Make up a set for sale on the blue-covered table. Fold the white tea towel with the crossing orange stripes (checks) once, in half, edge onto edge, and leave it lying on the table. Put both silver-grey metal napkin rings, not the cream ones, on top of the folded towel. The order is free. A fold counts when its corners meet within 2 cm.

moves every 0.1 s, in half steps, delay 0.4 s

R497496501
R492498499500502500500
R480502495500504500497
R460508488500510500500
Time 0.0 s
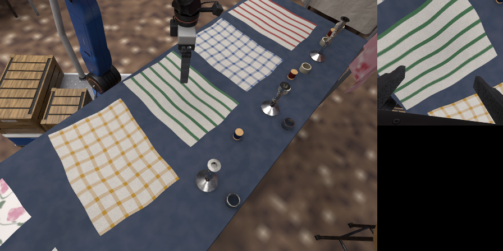C560 R503648390499600500503500400128

R435516480500518500493
R412524472498524499500
R395530466498528499497
R386532461500530500500
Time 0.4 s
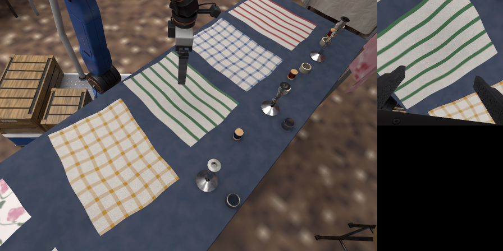C560 R499650388499600500500500400125

R385534461500532500497
R385534461497532501500
R385532461497532501497
R385534459499530502500
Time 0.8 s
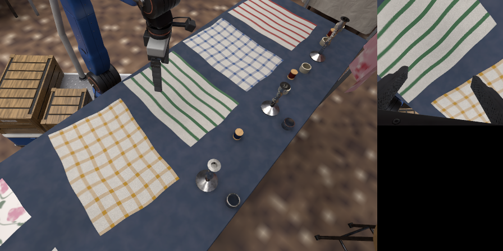C560 R479656382500600501481501402118

R383534460499530504496
R383534460497532503500
R383534460497532501497
R385534459499532502500
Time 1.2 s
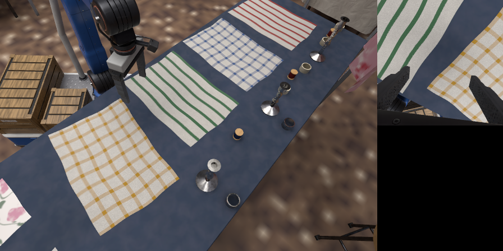C560 R456664374501600501459501409112

R385534459499532504497
R385536461499532504500
R386538461499532504500
R400542466499528504500
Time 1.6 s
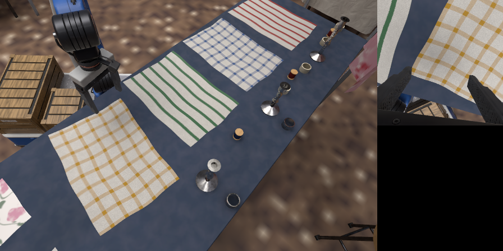C560 R433672365501600501440502420105

R419542472499522504500
R438548479497512501500
R455554485497504501497
R469556492499500502497
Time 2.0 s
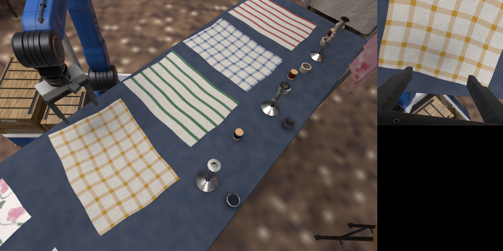C560 R411681358501600501424501436102

R480548495499500502497
R488532498499500502497
R494512500
hold
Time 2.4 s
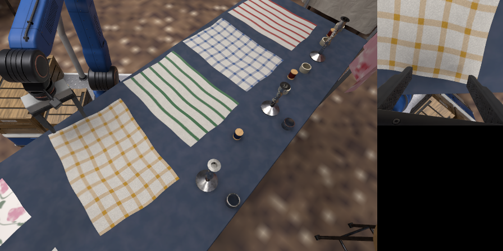C560 R401693354501600500420501440102

hold
hold
hold
hold
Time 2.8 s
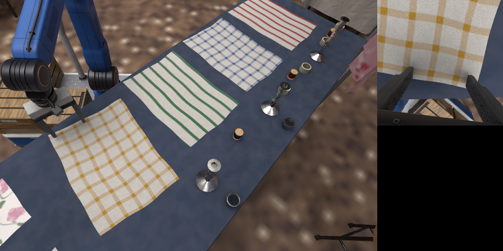C560 R400697354500600500420500440099

hold
R497494501
R497494503
R497494503
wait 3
R497498503
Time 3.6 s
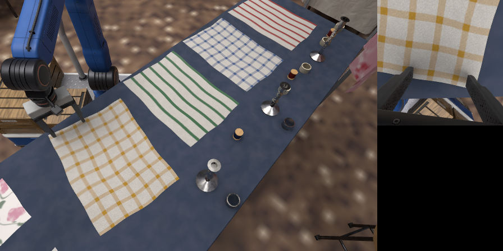C560 R399697354500600500420500440099

R492500504
R490504503
R493506502
R497508501
R499508502
R499508502
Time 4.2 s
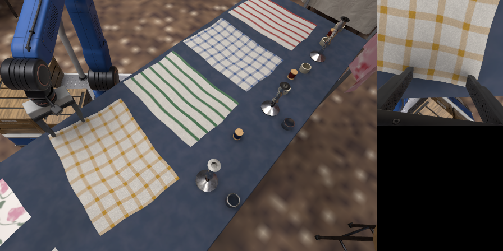C560 R399697354500600500420500440099

R497508501
R497510501
R497510501
R497496501
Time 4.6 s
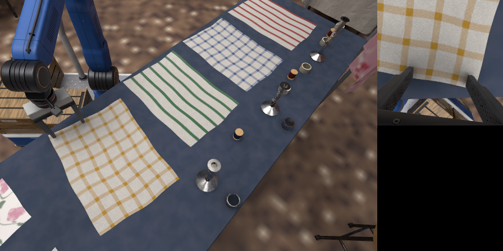C560 R398699354500600500420500440099

hold
R499498502
hold
hold
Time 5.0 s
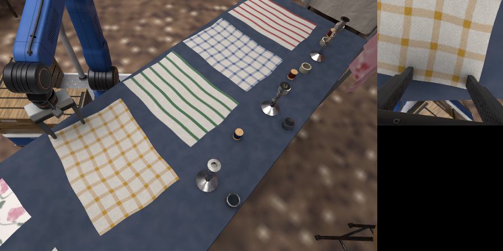C560 R398701354500600500420500440099

hold
R499500502
R499502502500500500490
R499502502500500500490
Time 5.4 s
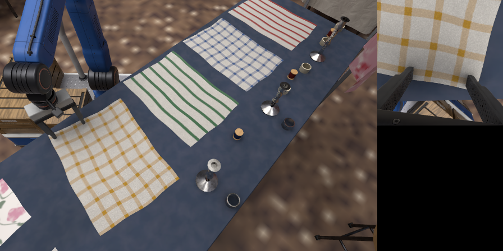C560 R398701354500600500420500440099

R499502502500500500490
hold
R499502502500500500490
R497502501500500500490
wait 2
R497502501500500500490
R497502501500500500490
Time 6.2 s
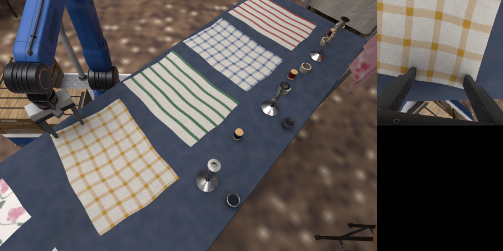C560 R398701354500600500420500440080

R497502503500500500490
hold
hold
hold
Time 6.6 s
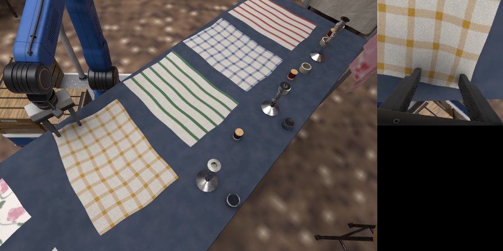C560 R398701354500600500420500440070

R499502502500500500497
hold
hold
hold
